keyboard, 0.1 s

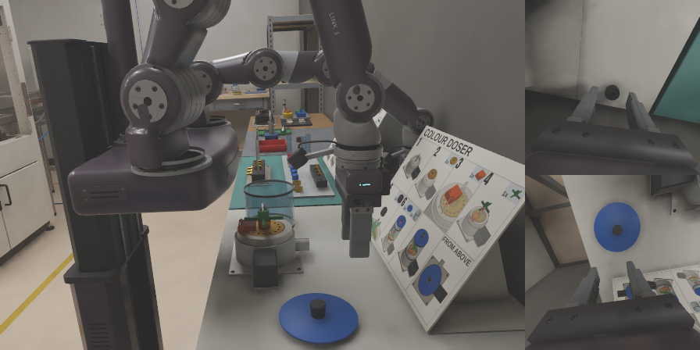R 131 280 561, -1 100 0, 1 0 100, 50. L 398 399 1028, 1 100 1, -5 -1 100, 52. Base. Camera 443, -1 29 96, 100 5 0

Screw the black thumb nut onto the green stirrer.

L> f8
